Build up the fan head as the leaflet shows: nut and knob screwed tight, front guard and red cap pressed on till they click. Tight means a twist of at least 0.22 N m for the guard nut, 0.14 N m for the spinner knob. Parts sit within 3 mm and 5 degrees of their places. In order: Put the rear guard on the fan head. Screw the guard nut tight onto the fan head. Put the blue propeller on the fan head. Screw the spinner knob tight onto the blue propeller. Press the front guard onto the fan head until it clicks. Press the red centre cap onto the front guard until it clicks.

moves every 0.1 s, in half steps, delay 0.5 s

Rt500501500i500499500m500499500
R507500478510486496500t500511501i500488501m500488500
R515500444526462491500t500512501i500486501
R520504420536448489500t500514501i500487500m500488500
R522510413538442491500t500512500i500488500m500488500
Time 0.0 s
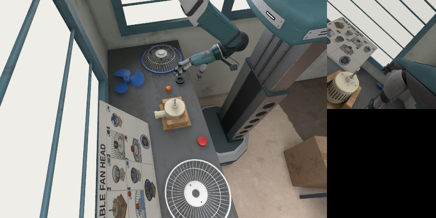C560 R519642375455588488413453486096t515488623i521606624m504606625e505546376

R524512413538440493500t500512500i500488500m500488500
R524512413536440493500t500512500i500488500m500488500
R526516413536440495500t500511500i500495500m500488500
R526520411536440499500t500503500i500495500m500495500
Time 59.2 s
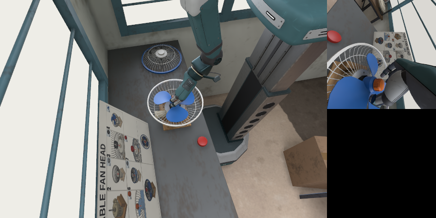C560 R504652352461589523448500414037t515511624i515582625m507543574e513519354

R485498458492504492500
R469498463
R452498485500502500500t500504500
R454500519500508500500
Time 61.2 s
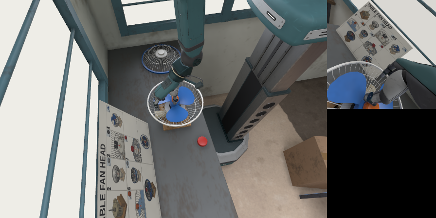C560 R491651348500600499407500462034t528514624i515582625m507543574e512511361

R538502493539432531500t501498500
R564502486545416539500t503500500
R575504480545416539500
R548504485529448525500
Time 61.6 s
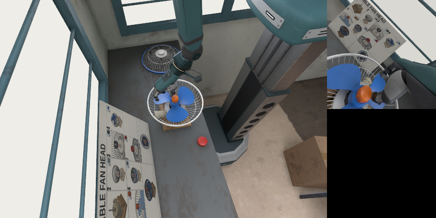C560 R493651354499600500406499465034t513514624i515582625m507543574e510511365

R516502494510482508500
hold
hold
hold
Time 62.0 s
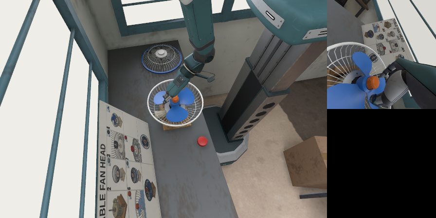C560 R503652352466591522442498419037t515511624i515582625m507543574e513517355

hold
hold
R500500500
hold
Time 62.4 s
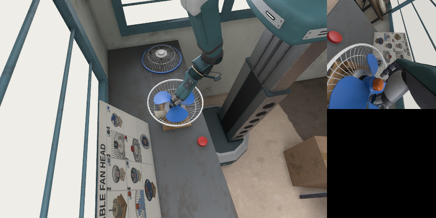C560 R505652352461589523449500414036t515511624i515582625m507543574e513519353

hold
hold
R500500500
Rt500512500i500488500
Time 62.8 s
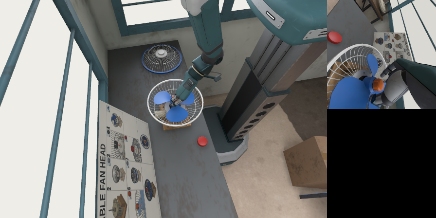C560 R505652352461589523449500414036t515511624i515582625m507543574e513519353

hold
Rt500511500i500488500
Rt500509500i500488500
Rt500508500
Ri500499500
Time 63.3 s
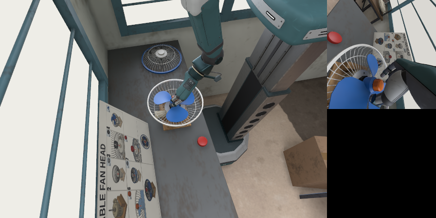C560 R505652351461589523449500414033t515514624i515580625m507543574e513519353

Rt501505498i502491497m500500499
Rt501515495i503481493m500500497
Rt502522492i504474490
Ri504476491m500500497
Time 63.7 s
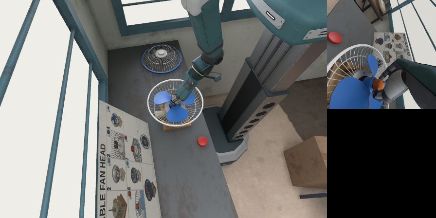C560 R505652351461589523449500414015t515525624i515567626m507543574e513519353

R498498502492514490500t502523493i505475491m500500497
R492498502479538473500m500500497
R490498502469556463500m500500497
R492500504465562465500t504524492m500500497
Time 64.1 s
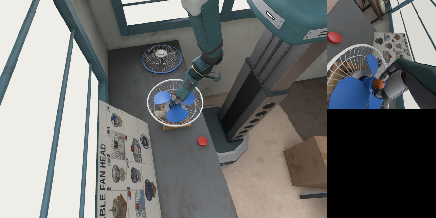C560 R505652351461589523449500414012t515527624i515565625m507543572e513519353

R496500504473550475500
Rt509525492m500500497
R500500502498506498500
Rt512525492i498477491m500501497
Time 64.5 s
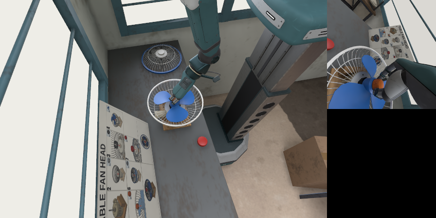C560 R504652351482597517428499430012t512527624i521563625m507544568e513514356

hold
R500500502492512496500t512525491
R498500504478536489500
R498500504476538487500
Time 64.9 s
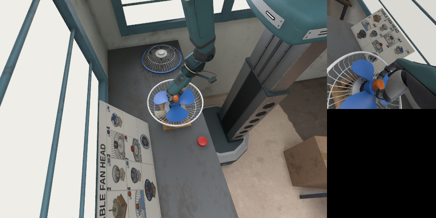C560 R504652352495600507414500448011t510527624i522563625m507544565e512513358

R500500502488520494500
Rt507524492
hold
R502500498500500500500
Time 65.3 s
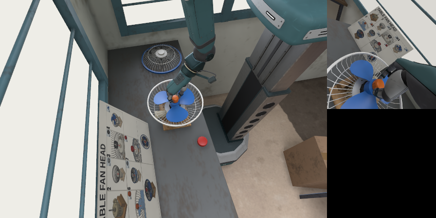C560 R504652352499600500409499460012t516527624i517564626m507545563e512513359

R502500500490514498500
R502502502474536493500
R502502506462550493500
R504502506456554497500
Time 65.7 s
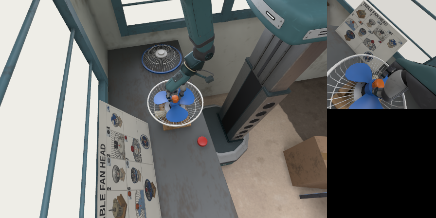C560 R504652352502600494405500468012t517527624i517565626m507545563e511513360

R504502504464542499500
R502502502482520500500
hold
hold
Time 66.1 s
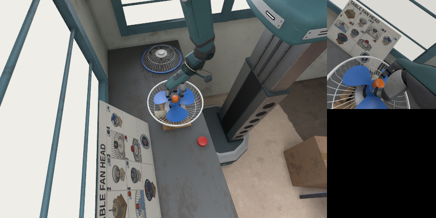C560 R504652352502597477400500491012t518527624i517565626m507545563e510516362

R502500500488512502500
R504502502474524505500
R506502502468528507500
R506502502468526507500
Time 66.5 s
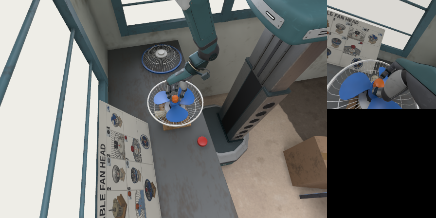C560 R504652352496592462401500510012t518528624i517565626m507545563e509521363

R504502500478516505500t504523492i502475490
hold
hold
hold
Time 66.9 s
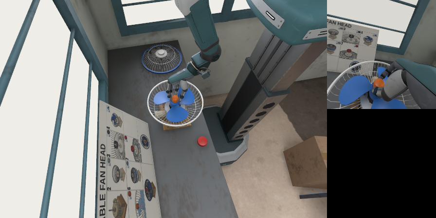C560 R504652353487585449403500525012t518528624i517565626m507545563e508528363

Rt502512497i502487496
Rt500501500i500500501
R502498500t500498500i500502500
R502498498504496500500t500496500i500504500
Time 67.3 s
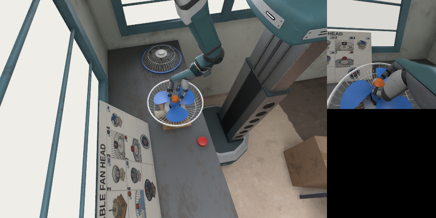C560 R504652352481580443405500532012t518528624i515565625m507545563e508532363

R500498496522478507500t499490500i500509499m500500502
R498496494542460513500t499485500i501517499m500499506
R498496492550452515500t498488500i500514499m500498507
R498496492552448515500i500507500m499499507
R500496492552448515500i500500501m499500505
R502498492550448515500i500498500m500501504
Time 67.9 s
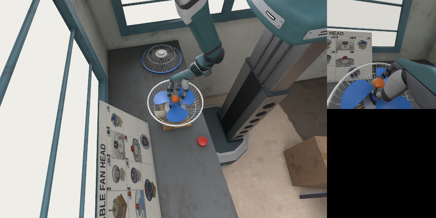C560 R505652352483583447403496525020t518523624i515571626m507544563e508531363

R502500490548448515500
R502500490548446517500
R502500492548446517500
R504500494546446517500
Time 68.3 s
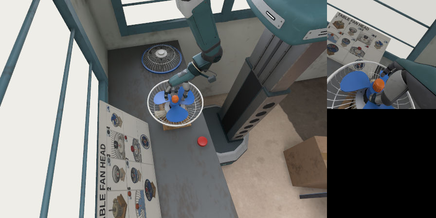C560 R504652352487597477403483482037t516511624i515584626m506543572e509524361

R504502492546446517500
R504502494542450517500
R502500496526468511500
hold
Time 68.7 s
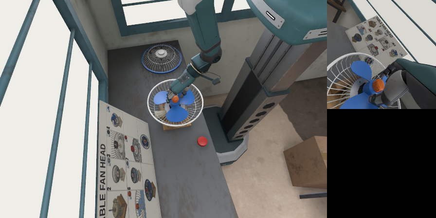C560 R504652352475596510425487435037t516511624i515582625m507544574e511520357

R500500500
hold
hold
hold
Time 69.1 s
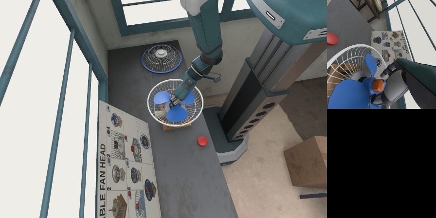C560 R504652351461589523449500414037t516511624i515582625m507544574e513519353

hold
R500500502
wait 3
Rt499512500i500488500
hold
Rt500511500i500488500
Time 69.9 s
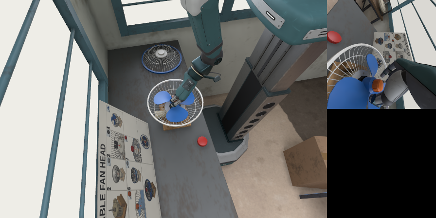C560 R504652351461589523449500414037t516511624i515582625m507544574e513519353

Rt500509500i500488500
Rt500509500i500496500
Rt500499500i500495500
Rt501503499i501494499
Rt501513496i502484495m500500498
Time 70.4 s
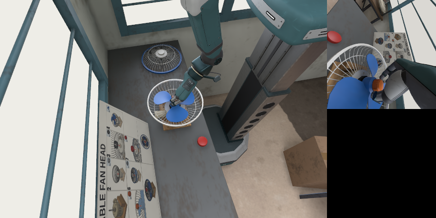C560 R504652351461589523449500414021t515522624i515570625m507544574e513519353

Rt502524492i504477491m500500497
Rt502526492i504476491m500500497
R500498502492514490500t502526492i504476491m500500497
R496498502479538473500m500500497
R494496504471556463500i505475490m500500497
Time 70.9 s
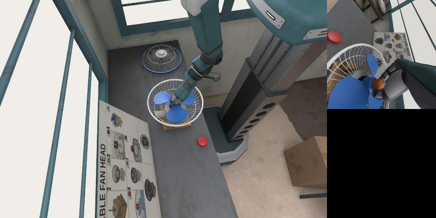C560 R504652351461589523449500414015t515524624i515564626m507544574e513519353

R494496506467562465500m500500497
R496498506473548477500
R502498502488524490500t510525492m500500497
Rt514524492i491479490m500500497
